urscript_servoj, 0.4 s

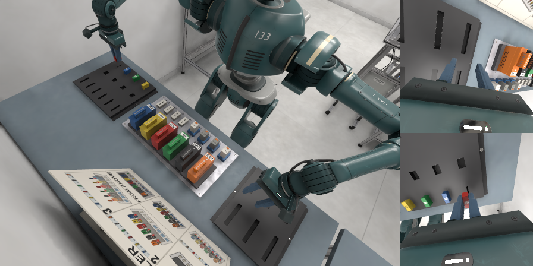R joints 92 98 -98 117 87 -85 19, 315 -458 51, 0 0 -100, 0 -100 0, 12. L joints 83 86 -90 118 -84 61 -149, 408 330 63, 26 -33 -91, 0 -94 34, 46. Torso joints 380. Base. Camera 689 272 668, -46 -29 -84, -66 74 11
servoj([1.6037, 1.7085, -1.7054, 2.0469, 1.5207, -1.4817, 0.3394]) # right
rq_move(227) # right
servoj([1.4400, 1.5070, -1.5651, 2.0547, -1.4712, 1.0613, -2.5971]) # left
rq_move(149) # left
set_torso([0.380])
set_base([0.000, 0.000, 0.0000])

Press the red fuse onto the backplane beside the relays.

servoj([1.5935, 1.5983, -1.6462, 2.2130, 1.5409, -1.5301, 0.6141]) # right
rq_move(255) # right
set_base([0.000, 0.000, 0.0001])
